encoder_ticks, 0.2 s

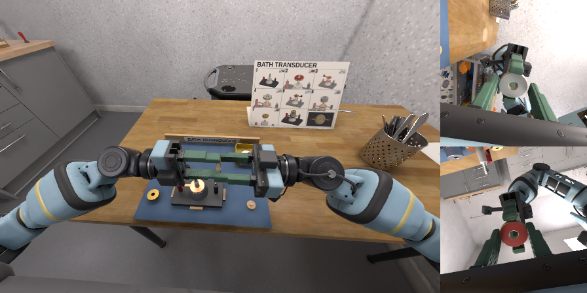R joints 78 43 -57 124 -63 27 -50, 412 15 209, 0 100 -1, -100 0 0, 43. L joints 69 46 -45 126 122 -35 35, 411 27 211, 0 -100 0, -1 0 100, 52. Torso joints 326. Base. Camera 220 5 477, 69 4 -72, 6 -100 0
2932,2534,1405,3463,1330,2360,1475,43,2836,2575,1531,3476,3436,1652,2441,52,326,0,0,2048

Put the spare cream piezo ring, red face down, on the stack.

2932,2534,1405,3463,1330,2359,1474,37,2836,2576,1531,3476,3436,1652,2441,46,326,0,0,2048
